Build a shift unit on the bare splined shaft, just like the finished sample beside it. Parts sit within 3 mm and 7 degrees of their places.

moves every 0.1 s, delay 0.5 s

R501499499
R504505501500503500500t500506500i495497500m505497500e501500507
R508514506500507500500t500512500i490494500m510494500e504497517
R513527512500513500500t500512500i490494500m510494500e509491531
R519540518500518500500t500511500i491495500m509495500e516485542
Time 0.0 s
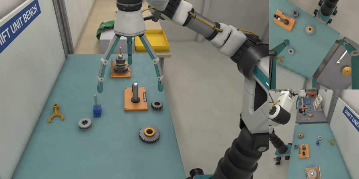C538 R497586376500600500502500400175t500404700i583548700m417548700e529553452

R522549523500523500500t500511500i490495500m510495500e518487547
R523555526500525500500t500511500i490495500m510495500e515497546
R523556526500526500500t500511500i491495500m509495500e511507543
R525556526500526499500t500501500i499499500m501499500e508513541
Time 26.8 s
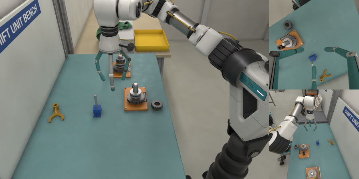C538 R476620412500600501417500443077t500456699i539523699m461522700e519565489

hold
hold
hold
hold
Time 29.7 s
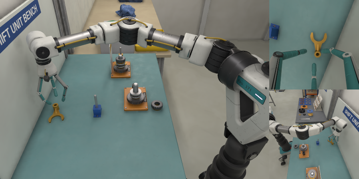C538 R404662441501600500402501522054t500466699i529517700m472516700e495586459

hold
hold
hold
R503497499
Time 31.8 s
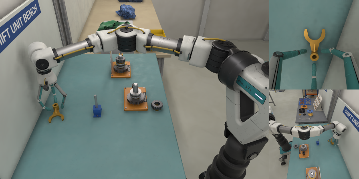C538 R403673441500600500403500524054t500466699i529517700m472516700e494590458

Rt500508500i492496500m508496500
Rt500512500i489494500m511494500
Rt500512500i489494500m511494500
Rt500512500i489494500m511493500
Rt500501500i498499499m502499499
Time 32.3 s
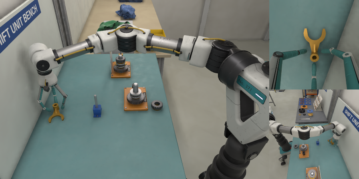C538 R403673441500600500403500524050t500468699i527516700m473515700e494590458

Rt500504498i492495496m509495496
Rt500511495i483490492m518490492
Rt500518493i476486490m524486490
Ri477487491
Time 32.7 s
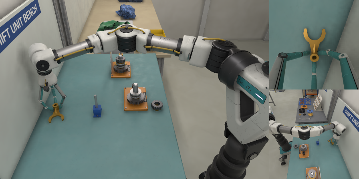C538 R403673441500600500403500524024t500482700i516510700m484509701e494590458

Rt500510497i484492495m516491494
Rm517492494
Ri484491494
hold
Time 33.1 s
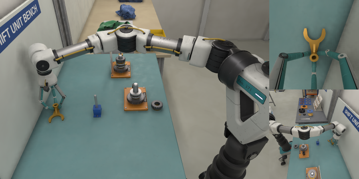C538 R403674441500600500403500524022t500483698i515508699m485508699e494590458

hold
R502489499
R502481499
R502476499
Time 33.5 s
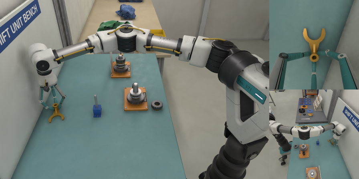C538 R403673441500600500403500524022t500483698i515509699m485509699e494590458

R502476499i483493494
R503483499
R502489499t500512497i480491493m519490493
Rt500513495i478489491m521488491
Rt500515495i475488490m524487490
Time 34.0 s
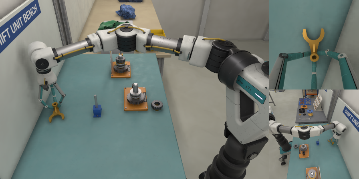C538 R402669441500600500403500524022t500483698i516508699m485509699e494589458

hold
hold
R503485499
R504472500
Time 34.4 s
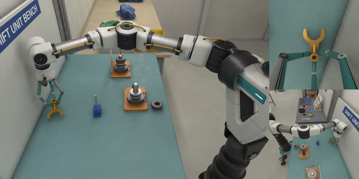C538 R402666441500600500403500524022t500483698i515509699m485508699e494587458

R508454501
R514444504500501500500e507475509
R527442510500502500500
R541447515500503500500
R554459520500504500500
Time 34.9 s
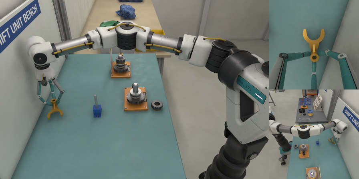C538 R402663441500600500403500524022t500483698i515509699m485508699e494586458

R563472524500505500500
R567482526500505499500e544499564
R568488527500505499500e546504560
R569490527500505499500i474489489m524489490e548509556
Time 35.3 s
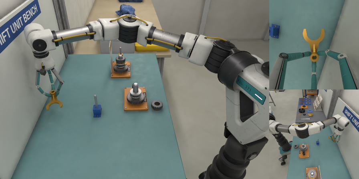C538 R408646443499600501403499526022t500484698i515509699m485508699e499578467

R570492527499506499500e550515553
R569492527499506499500
R569491527500506499500
R569491527500505499500
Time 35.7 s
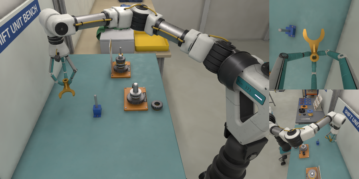C538 R428639452499600501405498530021t500484698i515509699m485508699e513576488

R569491527500505499500
R569491527500505499500
R569491528500506499500
R569492527500506499500
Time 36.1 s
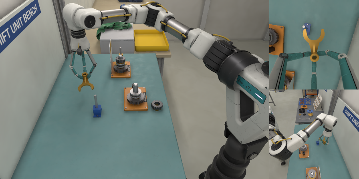C538 R447637459498600501407498536022t500484698i515509699m485508699e530581504

R567493526500506499500
R561494523500505499500
R554495520500504499500
R549497517500504499500
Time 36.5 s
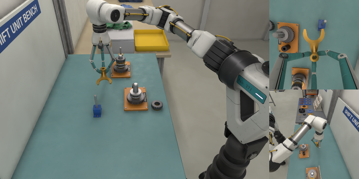C538 R468635468498600501409498541021t500484698i515509699m485508699e546590515

R541514514
R533533511
R522548508500502499500
R512554505t500514496m525490490
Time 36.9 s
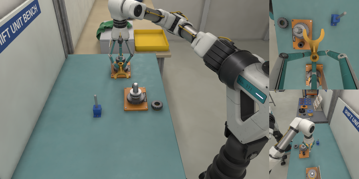C538 R488633476498600501411498546021t500484698i515509699m485508699e561600520

R506548502
R503536501
R502522500
Re514472502
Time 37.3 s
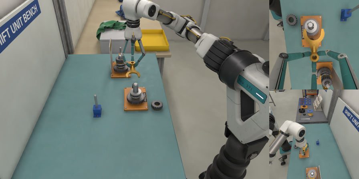C538 R500639481498600501413498549021t500484698i515509699m485508699e575604523

Rt500513496i473490489m525489490
hold
R501498498500499501500
hold
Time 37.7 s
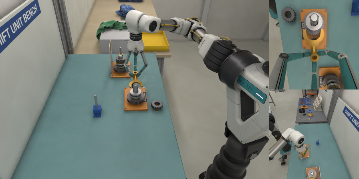C538 R502655482499600501413499550021t500484698i515509699m485509699e581605523

hold
hold
R501501498499501501500
R501504497
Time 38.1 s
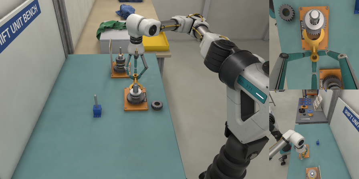C538 R502656482499600501413499550021t500484698i515509699m485509699e583599524

R501505495498501501500
R501504493
R501502491
R501501488
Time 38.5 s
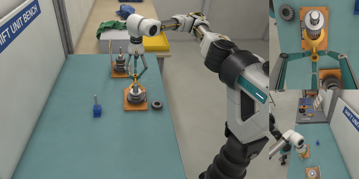C538 R502656482498600501413498549021t500484698i515509699m485509699e583598524

R502500485499500500500
R502499482
R502499481498500500500
R501499483
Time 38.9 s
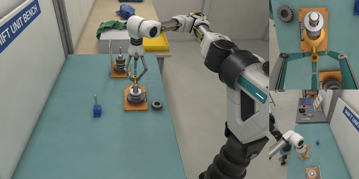C538 R502658480498600499414498550021t500484698i515509699m485509699e584598524

R501499487
hold
Rt500512496m526490490
hold
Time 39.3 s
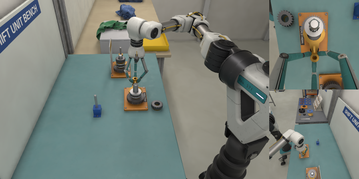C538 R502658475498600498414499550021t500484698i515510699m485509699e582598524

hold
Rt500509497i480492492m520493493
R501498499t500503499i493497498m507497498
Rt500499500i501500500m499500500
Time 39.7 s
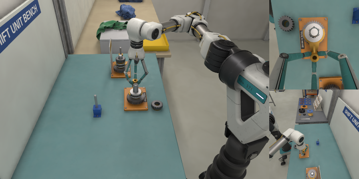C538 R502658472498600497414499550021t500484698i515510699m485509699e580598523

R501496499t500499500i501501500m499500500
R501487499t500498500i501501500m499501500
R501476499t500498500i501501500m499501500
R499466497t500494500i505503500m495503500
R496461495t500489501i509505500m491505500
R491460490t500490501i509504500
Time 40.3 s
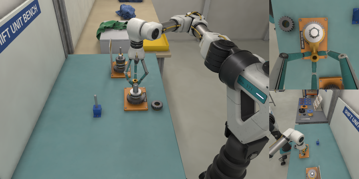C538 R502658472498600497414499550025t500483698i517511699m483510699e580598523

R485462485t500493501
R473468475501499499500
R461475466
R453485459501499499500
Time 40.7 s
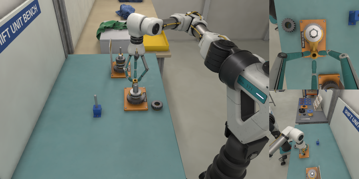C538 R501648472497600497414499550042t500473699i523515699m476514699e578597523

R449494455501499499500
R448500454
R448503454501499500500e437493470
R448504454e441493467
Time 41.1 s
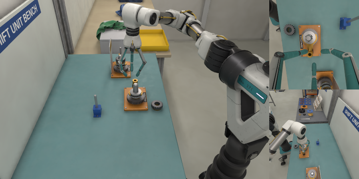C538 R494639466498600498413499550049t500469699i527516699m473515699e564595521

R448504455501500500500e444493465
R451503458501500500500
R455504462
R468507472501499501500
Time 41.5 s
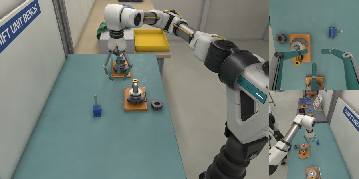C538 R475639450500600499413500549049t500469699i527516699m473515699e542592513

R482511483
R493510492
R499506497
R501502498
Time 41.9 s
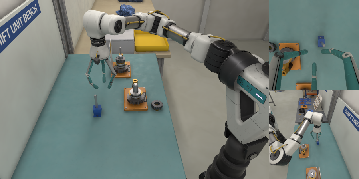C538 R461640439501600500413501549049t500469699i527516699m473515699e524590501

hold
hold
hold
hold
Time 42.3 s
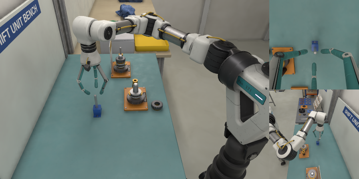C538 R456644435500600501412500548049t500469699i527516699m473515699e520591498

hold
R501499499
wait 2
R500508499t500504500i496497500m504498500
R500518499
R500524499t500501500i500499500m501500500
R500523499t500508498i490495497m510494497
R501516499t500501500i499500500m501499500
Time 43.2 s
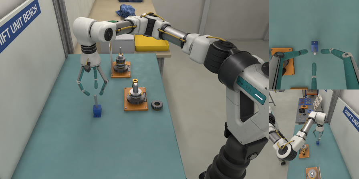C538 R456644435500600500412500548049t500469699i527516699m473515699e520591498

Rt500506498i492496498m508495498
Rt500497501i504502502m496502502
hold
hold
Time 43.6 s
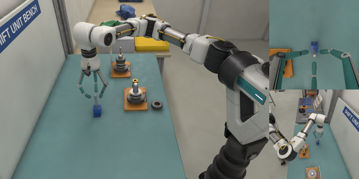C538 R455650435500600500412500548040t500474699i523513699m478513699e520593498

Rm498501500
Rt500502500i497498500m503498500
Rt500508500i492496500m508495500
Rt500511500i489494500m510494500
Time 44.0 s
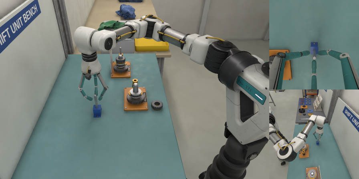C538 R455653435500600500412500548038t500475699i522513700m479512700e520593498

Rt500511500i489494500m511494500
Rt500509500i495497500m505498500
Rt500504500i496497500m504498500
Rt500500499i497498499m503499499
Rt500504498i491495496m509495496
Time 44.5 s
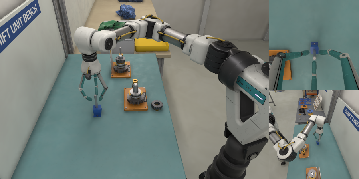C538 R455653435500600500412500548028t500480699i517510700m483510700e520593498

Rt500510496i485492493m515491493
Rt500512495i482490492m517490492
R501498499t500511496i483491493m517491493
hold
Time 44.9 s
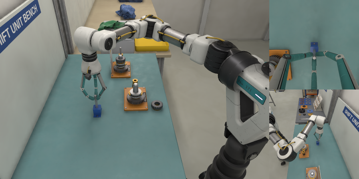C538 R455653435500600500412500548010t500489699i510506700m490506700e520593498

hold
hold
R501490500
R502482500
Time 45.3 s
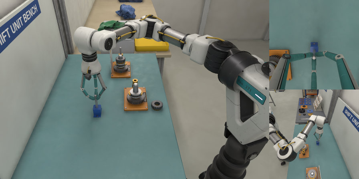C538 R455653435500600500412500548007t500490698i509504699m491504699e520594498

R502472499
R502467499
R502469498
R501475499
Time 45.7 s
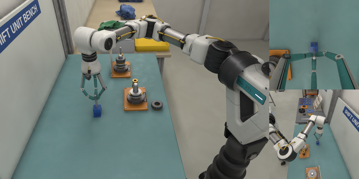C538 R455652435500600500412500548007t500490698i509504699m491504699e520593498

R501484498
R501490499
hold
hold
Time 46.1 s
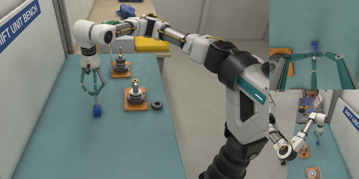C538 R455644435500600500412500548007t500490698i509504699m491504699e520591497

hold
Rm517492493
R503498500
R509495505
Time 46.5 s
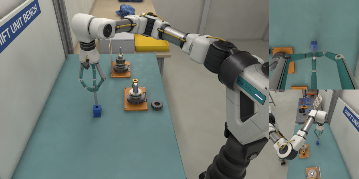C538 R455640435500600500412500548007t500490698i509504699m491504699e519590497

R517490512
R530485523
R541481532
R549480538
R552479540
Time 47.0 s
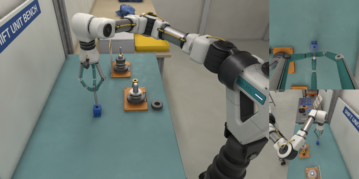C538 R456640435500600500412500548007t500490698i509504699m491505699e519590497

R553479540501500500500
R553478540
R554478541501500500500
R553478540
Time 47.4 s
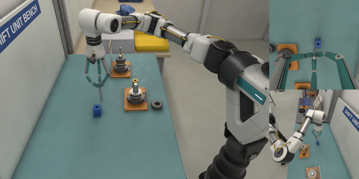C538 R464636442499600500412499548007t500490698i509504699m491505699e529590505

R547481535
R539484529i482492493m518493493
R533487524
R527495520e541492511
